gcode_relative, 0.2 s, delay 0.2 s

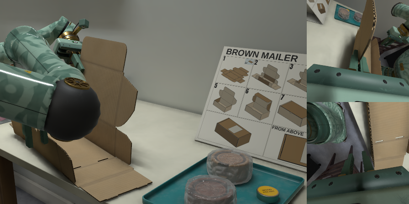R 353 -88 880, 0 0 -100, 98 18 0, 24. L 548 166 979, 3 -87 -49, -96 -16 22, 3. Base. Camera 220 -890 1196, 46 84 -28, 88 -47 0

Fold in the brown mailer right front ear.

T1 G91 G1 X13.7 Y-14.2 Z4.5 A0.1 B0.0 C-0.5 S24.0
T2 G91 G1 X1.9 Y0.0 Z-0.3 A-0.2 B0.7 C-0.5 S0.0
